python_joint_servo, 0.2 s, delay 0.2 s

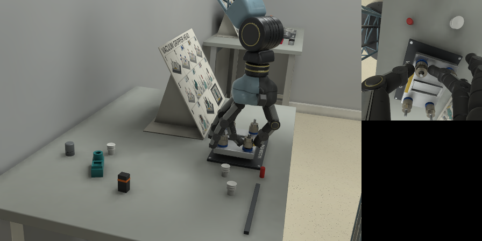R joints 1 91 21 132 30 -47 -46, 281 146 65, 0 0 -100, 92 40 0, 26, tips 0 -27 175, 30 95 177, 0 22 177, -30 94 176. Torso joints 911. Base. Camera 49 1141 488, 37 -86 -35, -91 -41 5
arm.servo_j([0.025, 1.587, 0.375, 2.305, 0.518, -0.826, -0.809])
arm.gripper.move(0.026)
arm.move_thumb(0.000, -0.027, 0.175)
arm.move_index(0.030, 0.095, 0.177)
arm.move_middle(0.000, 0.022, 0.177)
arm.move_ring(-0.030, 0.094, 0.176)
torso.move(0.911)
base.move(0.000, 0.000, 0.000)

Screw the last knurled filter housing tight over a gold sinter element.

arm.servo_j([-0.249, 1.502, 0.212, 2.305, 0.328, -0.692, -1.207])
arm.gripper.move(0.025)
arm.move_thumb(0.000, -0.026, 0.174)
arm.move_index(0.030, 0.095, 0.176)
